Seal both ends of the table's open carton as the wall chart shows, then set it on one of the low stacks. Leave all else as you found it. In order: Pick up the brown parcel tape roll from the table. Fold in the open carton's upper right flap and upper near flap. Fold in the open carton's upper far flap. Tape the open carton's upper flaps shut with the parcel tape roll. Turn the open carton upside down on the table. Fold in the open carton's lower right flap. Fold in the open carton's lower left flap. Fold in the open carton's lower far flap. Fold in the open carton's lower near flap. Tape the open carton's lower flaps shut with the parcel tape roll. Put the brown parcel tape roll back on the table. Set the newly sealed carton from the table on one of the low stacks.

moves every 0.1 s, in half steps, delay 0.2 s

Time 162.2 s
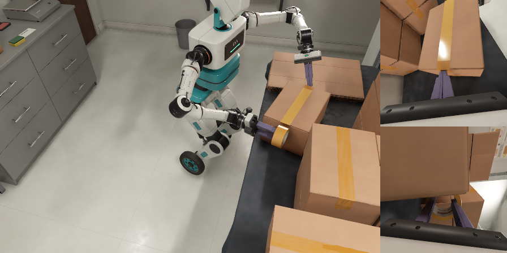C545 R591777501583499445487403481049e475735515 L645769584509577437412536532000e638727701

L501446502
L500456500
L494476495
L487492485
L478500469
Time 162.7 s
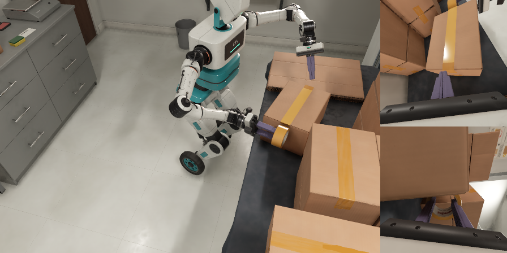C545 R591777501584499445487403481049e475735515 L645757584509577437412536532000e638723699

L467502455e502484452
L461502447e501486447
L465500451500500500500
L478500474
L494498492
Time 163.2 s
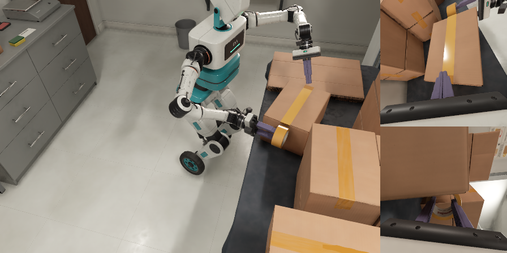C545 R591777501583499445487403481049e475735515 L637758572509577437412536532000e639720687

hold
L500500500
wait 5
R501498502 L503500500
hold
hold
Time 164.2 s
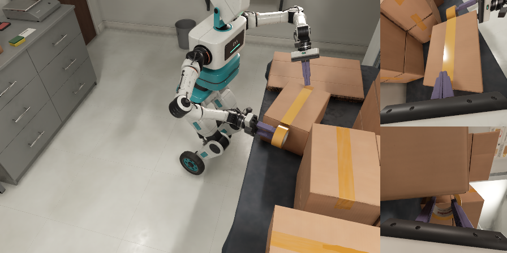C545 R591777501583499445487403481049e475735515 L636757571509577437412536532000e639720686

R500498500
hold
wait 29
L498514501
L497528502
L498532504
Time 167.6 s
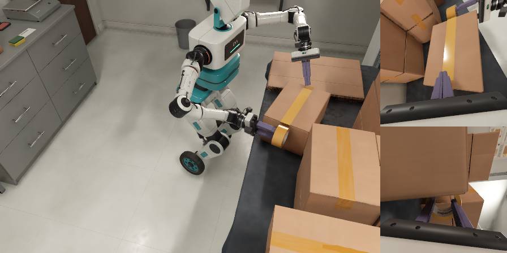C545 R591776501583499445487403481049e475735515 L636759571509577437412536532000e639721687

L498528504
L496520501502500499500
L491508491
L480506472500500503500
L465506451496500505500
